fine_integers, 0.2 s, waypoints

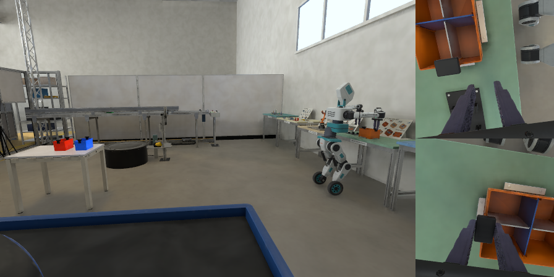R 505 -129 145, 0 0 -100, -3 100 0, 34. L 427 120 183, 0 0 -100, -100 -3 0, 36. Base. Camera -1950 -2941 596, 5 98 -19, 100 -5 -1
50529,-12929,14492,-532,31385,-12,3436,42750,12041,18283,-22540,21856,9,3573,0,0,0

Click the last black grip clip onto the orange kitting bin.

50506,-13039,14528,-532,31385,-11,5573,42713,12023,18215,-22548,21915,52,3573,12,-2,3
